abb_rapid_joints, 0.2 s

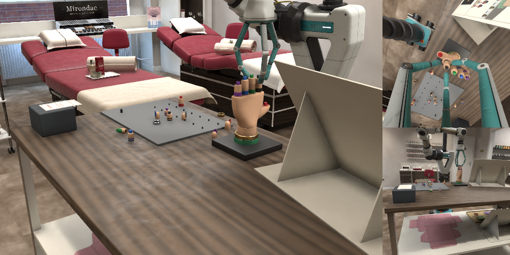R joints 129 21 -102 104 -58 84 -98, 392 40 1053, -3 -1 -100, 100 -7 -3, 35, tips 0 -24 199, 20 12 199, -21 12 199. Torso joints 278. Base. Camera 1196 757 1285, -59 -74 -33, -78 63 -2
MoveAbsJ [129.5,21.1,-102.1,104.4,-58.0,84.5,-98.0], vmax, fine, tool0;
g_MoveTo 34.8;
Set_thumb [0.0,-24.1,199.4];
Set_index [20.3,11.8,198.9];
Set_middle [-20.5,12.0,199.3];
Set_torso [277.6];
Set_base [0.0,0.0,0.0];

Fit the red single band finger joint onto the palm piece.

MoveAbsJ [130.8,21.1,-101.0,103.1,-56.4,86.5,-98.7], vmax, fine, tool0;
g_MoveTo 35.3;
Set_thumb [0.0,-23.6,199.6];
Set_index [20.1,11.7,199.0];
Set_middle [-20.3,11.4,199.1];
Set_base [0.1,0.1,0.0];
